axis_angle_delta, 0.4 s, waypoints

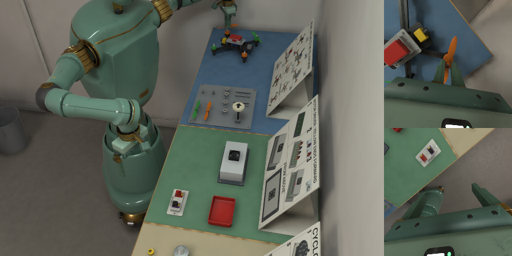R 539 -435 1067, 0 0 -100, 0 -100 0, 110. L 178 655 940, 0 0 -100, -81 58 0, 15. Base. Camera 1234 -983 2006, -46 56 -68, 80 60 -4

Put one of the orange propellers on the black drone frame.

right position: 0.0 0.0 0.0
left position: -0.1 0.1 -0.8; rotation: -0.29 0.25 0.92 0.2; gripper: 0.9
base: 0.0 0.0 0.0
